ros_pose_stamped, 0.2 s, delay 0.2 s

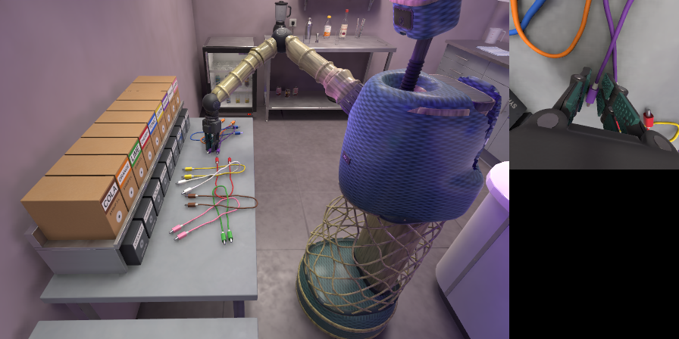R 707 -425 871, 8 10 -99, -80 59 0, 22. Base. Camera 675 780 1637, -12 -78 -61, -99 15 1
pose: {position: {x: 0.7065, y: -0.4252, z: 0.8712}, orientation: {x: -0.450, y: 0.891, z: 0.027, w: 0.056}}
gripper: {position: 0.0215}
base: {forward: 0.0000, left: 0.0000, turn_left: 0.000}

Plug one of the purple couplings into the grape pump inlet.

pose: {position: {x: 0.7061, y: -0.4246, z: 0.8693}, orientation: {x: -0.449, y: 0.891, z: 0.027, w: 0.057}}
gripper: {position: 0.0004}
base: {forward: -0.0001, left: 0.0000, turn_left: 0.000}
